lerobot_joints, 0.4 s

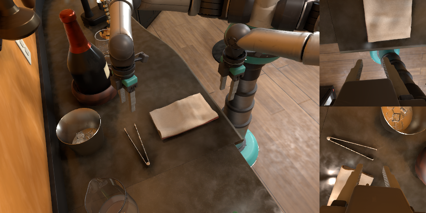R joints 117 65 -116 97 94 -87 56, 420 -345 160, 7 -9 -99, -44 -90 5, 44. L joints 107 12 -98 125 -80 76 -114, 233 -47 134, 0 -1 -100, -70 -71 1, 44. Torso joints 316. Camera 844 13 773, -56 -31 -77, -39 92 -8
{"right_j1.pos": 116.7, "right_j2.pos": 65.0, "right_j3.pos": -115.5, "right_j4.pos": 97.1, "right_j5.pos": 94.2, "right_j6.pos": -86.6, "right_j7.pos": 55.7, "right_grip.pos": 55, "left_j1.pos": 106.5, "left_j2.pos": 11.9, "left_j3.pos": -98.1, "left_j4.pos": 124.9, "left_j5.pos": -79.5, "left_j6.pos": 76.5, "left_j7.pos": -113.9, "left_grip.pos": 55, "t1.pos": 316.1}

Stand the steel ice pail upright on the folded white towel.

{"right_j1.pos": 109.7, "right_j2.pos": 53.4, "right_j3.pos": -113.5, "right_j4.pos": 71.4, "right_j5.pos": 93.0, "right_j6.pos": -81.8, "right_j7.pos": 30.9, "right_grip.pos": 55, "left_j1.pos": 110.1, "left_j2.pos": 32.0, "left_j3.pos": -97.5, "left_j4.pos": 132.9, "left_j5.pos": -75.3, "left_j6.pos": 80.6, "left_j7.pos": -126.0, "left_grip.pos": 55, "t1.pos": 316.2}
